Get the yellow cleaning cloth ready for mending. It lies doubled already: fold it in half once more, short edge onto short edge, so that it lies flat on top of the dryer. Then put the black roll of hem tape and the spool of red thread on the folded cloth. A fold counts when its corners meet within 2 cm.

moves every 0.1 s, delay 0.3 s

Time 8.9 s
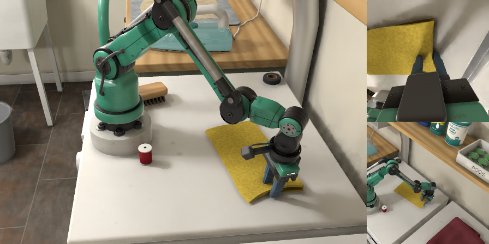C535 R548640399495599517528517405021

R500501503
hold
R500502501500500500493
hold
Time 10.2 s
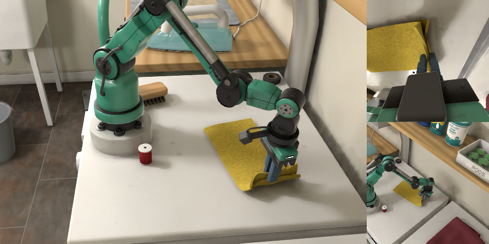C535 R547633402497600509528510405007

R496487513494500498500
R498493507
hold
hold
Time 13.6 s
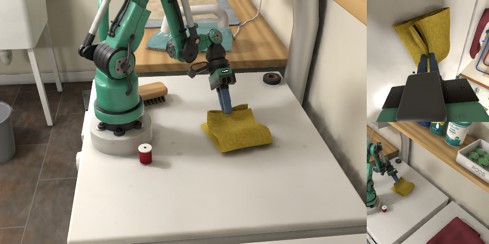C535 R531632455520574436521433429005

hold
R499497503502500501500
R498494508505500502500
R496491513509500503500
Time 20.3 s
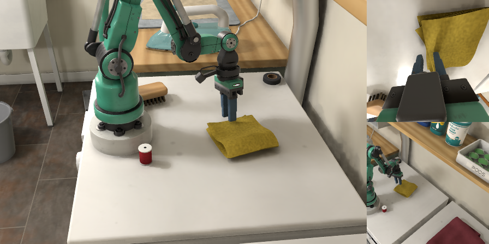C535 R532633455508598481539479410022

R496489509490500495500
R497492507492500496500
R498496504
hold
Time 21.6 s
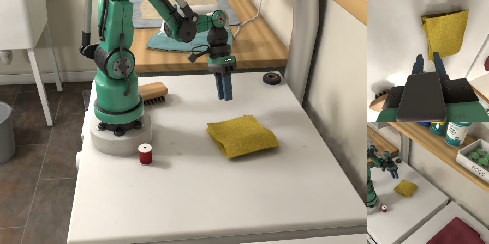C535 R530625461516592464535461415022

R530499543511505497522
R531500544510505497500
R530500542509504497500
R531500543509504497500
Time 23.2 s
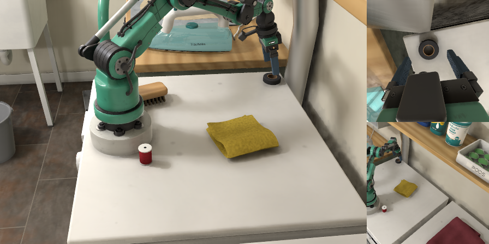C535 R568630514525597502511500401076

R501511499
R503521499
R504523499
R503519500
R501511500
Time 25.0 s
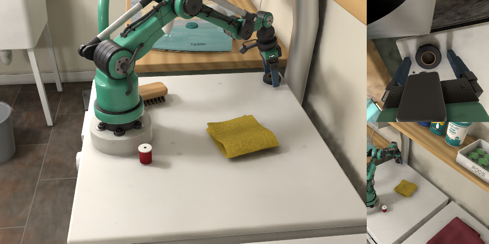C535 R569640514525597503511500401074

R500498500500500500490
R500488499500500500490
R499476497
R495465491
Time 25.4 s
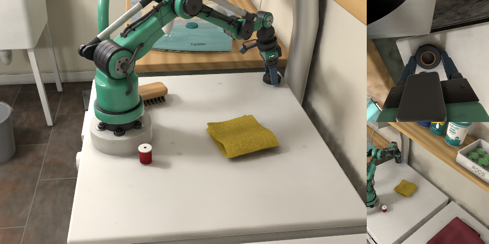C535 R569639514525597503511500401051

R490461482
R482473469
R477488459
R473497453500500500500
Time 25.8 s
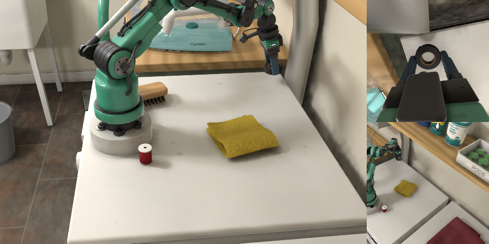C535 R568629511525597503511500401051

R473500453
R473500453
R474500453
R474501452
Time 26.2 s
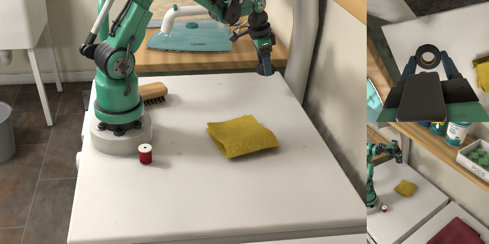C535 R557623492526597503511500401051

R474501452
R473500453
R474500453
R475501455
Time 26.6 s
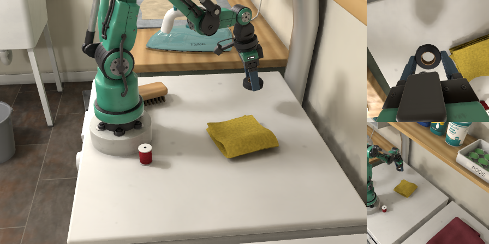C535 R545623472526597503511500401051

R476502457
R479505463
R483509469
R489511478
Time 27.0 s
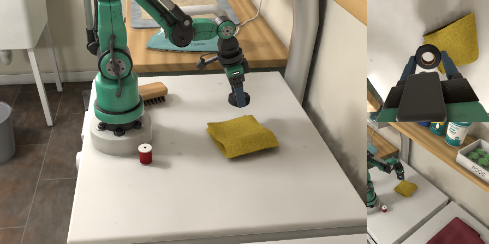C535 R535624454526597503511500401051

R493511486
R496508493
hold
hold
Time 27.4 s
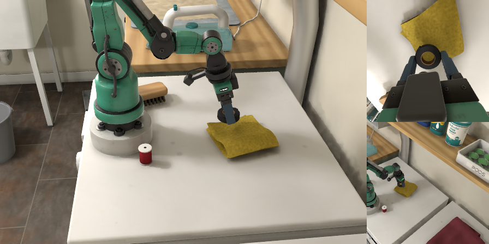C535 R529628444526597503511500401051

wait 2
R500506500
R500511499
R500512499
R500510500
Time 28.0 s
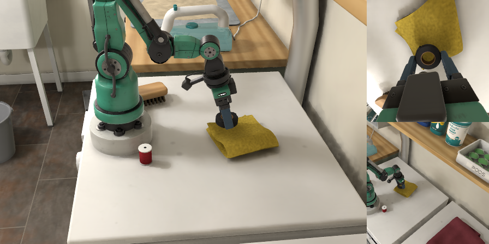C535 R529629443526597503511500401051

R500508500
R500505500
R500503500
hold
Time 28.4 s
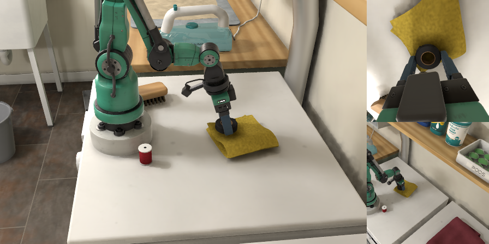C535 R529633443526597503511500401051

hold
hold
R500500500500500500512
hold
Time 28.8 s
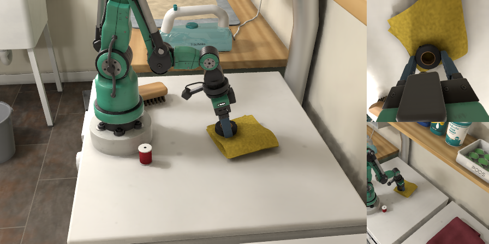C535 R529635443526597503511500401051

hold
hold
R500494500
R499482500
R495477498500503502500
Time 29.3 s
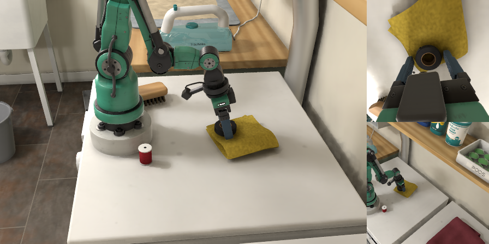C535 R529635443526597503511500401063

R490481495500508506500
R483487491500512510500
R476491487500514512500
R472494485500514512500
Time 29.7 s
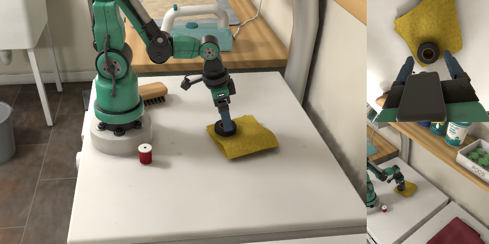C535 R527627442522598502506500400063

R469497484502515512500
R466499483503515512500
R461500481503515512500
R459500480503514512500
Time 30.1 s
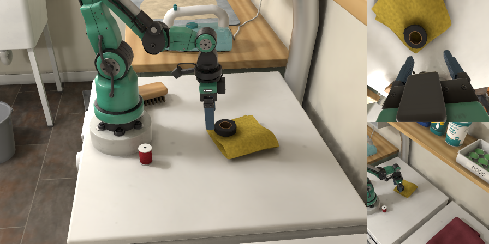C535 R516624437505600500486501401063

R458500480503514512500
R462501482503514512500
R467502484503514512500
R471504486504513511500
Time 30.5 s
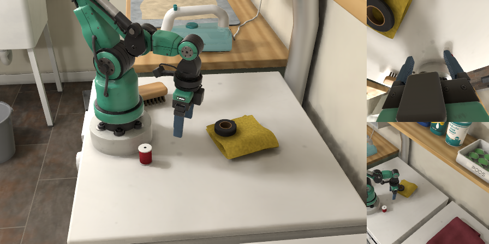C535 R501624430491599505467502406063

R474506487504511509500
R479507490504509507500
R485506493503507506500
R491505496502504504500
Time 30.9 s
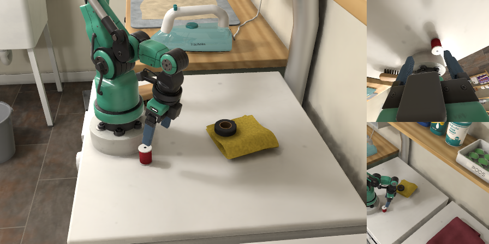C535 R487625423477596514449501414063

R496502498
hold
hold
hold
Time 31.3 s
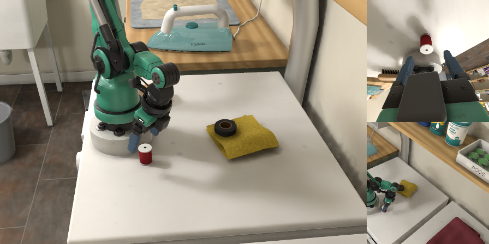C535 R482628421472594520442500419063

hold
R501508500499502500485
R501516500499504499500
R501517500500504499500
R501514500500503499500
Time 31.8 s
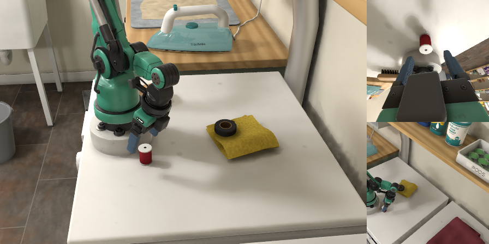C535 R482629421472594520441500419063

R501508500
hold
hold
hold
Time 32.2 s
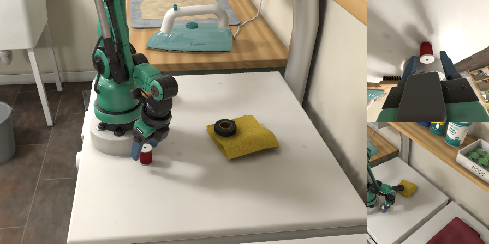C535 R482634421474594521438500422048

hold
R500500500500500500495
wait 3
R500500500500500500495
hold
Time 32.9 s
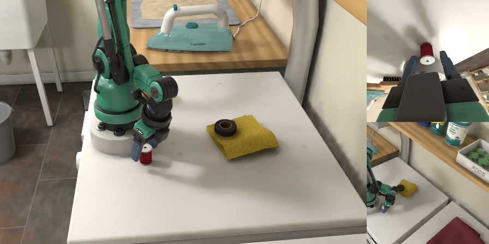C535 R482634421474594521438500422043

R500500500500500500495
hold
R500500500500500500495
hold
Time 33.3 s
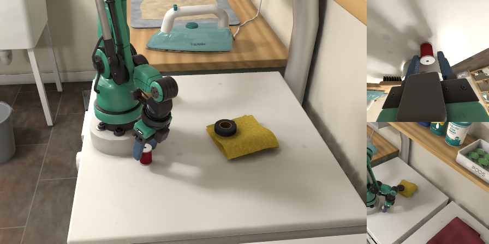C535 R482634421474594521438500422033

R500500500500500500495
hold
R501495500
R503485501
R506476503
R513469507
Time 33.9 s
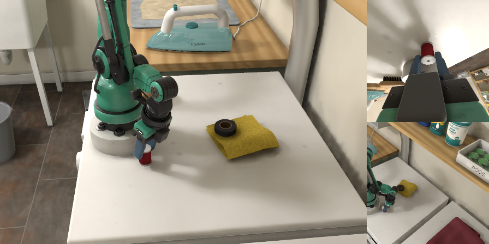C535 R482634421474594521438500422029

R522467510
R533476516
R544488521
R551497525
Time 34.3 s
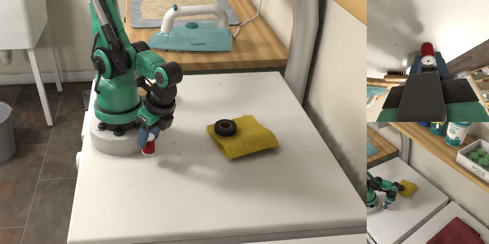C535 R486624423474594520438500422029

R553500525
R553500525
R552500524
R551501524
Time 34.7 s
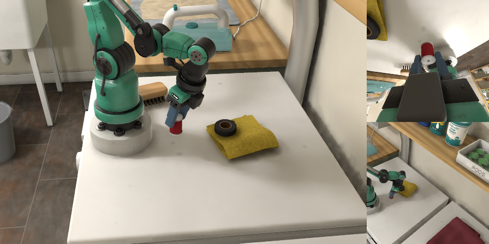C535 R504619431474594520438500421029

R551501524
R545503521
R538505518
R529512514
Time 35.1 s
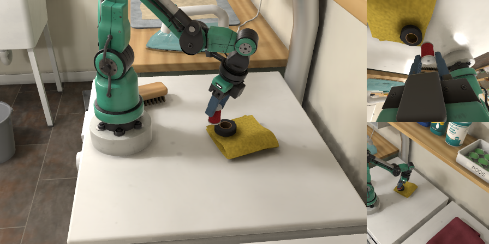C535 R526619441474594520438500422029

R522519510
R513520506
R507517503
R503513501
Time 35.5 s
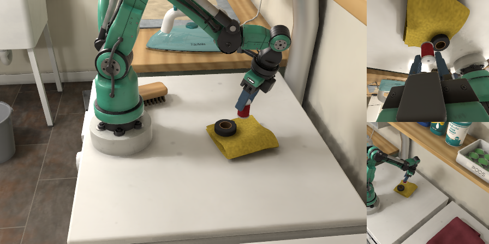C535 R540622447474594520438500422029

R501509500
R500505500
hold
hold
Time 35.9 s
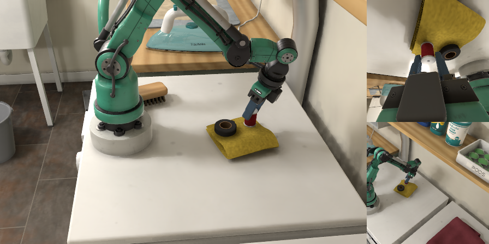C535 R543629449474594521438500422029

hold
hold
R500500500500500500523
hold
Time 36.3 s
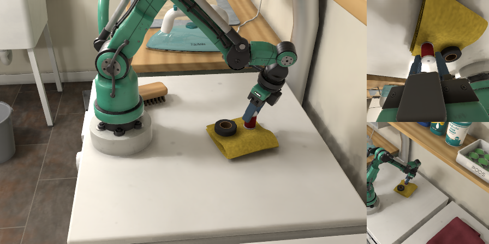C535 R543629449474594521438500422029

hold
hold
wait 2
R501496499
R504487497
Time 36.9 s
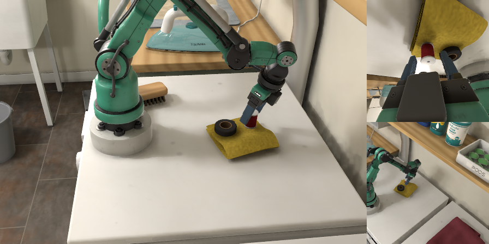C535 R543629449474594521438500422052

R506477495
R506470495
R504469496
R502470498
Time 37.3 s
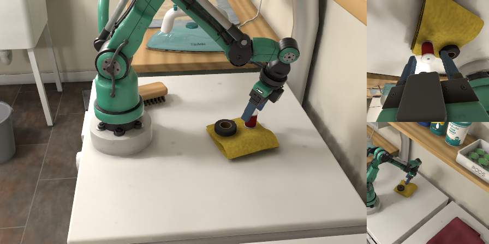C535 R544624447474594521438500422052

R501474499
R500481500
R500487500
hold
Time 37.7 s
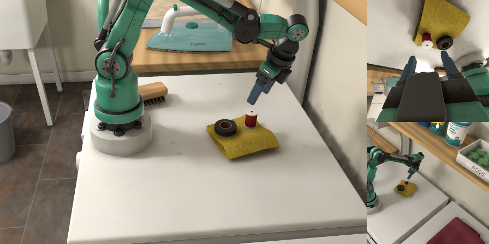C535 R545612446474594521438500422052

hold
hold
hold
hold
